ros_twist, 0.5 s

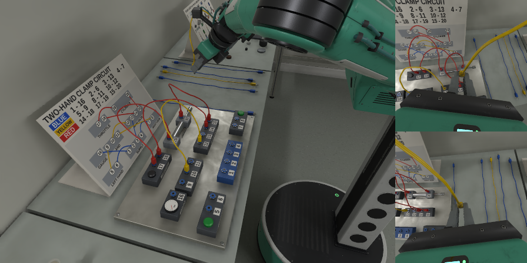R 560 -136 252, 58 9 -81, 15 -99 0, 12. L 598 129 296, 56 -17 -81, -30 -96 0, 12. Base. Camera 365 864 684, 23 -73 -65, -96 -30 -1

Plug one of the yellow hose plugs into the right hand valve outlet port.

right_twist: {linear: {x: -0.001, y: 0.004, z: 0.001}, angular: {x: 0.00, y: 0.00, z: 0.00}}
right_gripper: {position: 0.000}
left_twist: {linear: {x: -0.001, y: 0.004, z: 0.000}, angular: {x: 0.00, y: 0.00, z: 0.00}}
left_gripper: {position: 0.000}
cmd_vel: {linear: {x: -0.135, y: 0.227}, angular: {z: -0.004}}
